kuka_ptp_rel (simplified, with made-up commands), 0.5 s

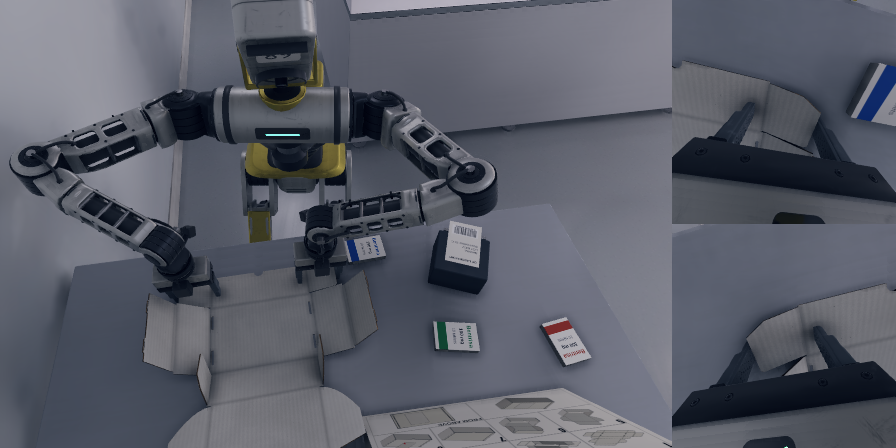R joints 98 56 -108 121 -90 76 -125, 372 -202 15, 0 5 -100, -16 99 5, 80. L joints 104 31 -112 124 91 -68 101, 326 75 16, 1 -5 -100, -16 99 -5, 79. Torso joints 289. Base. Camera 787 101 887, -57 2 -82, 1 100 1

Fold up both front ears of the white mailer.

R: PTP_REL {A1 4.69, A2 -1.77, A3 2.47, A4 0.76, A5 6.95, A6 1.62, A7 1.73}
R: GRIP(79.3)
L: PTP_REL {A1 3.35, A2 -1.32, A3 5.02, A4 -1.21, A5 6.00, A6 -1.17, A7 -0.46}
L: GRIP(78.4)
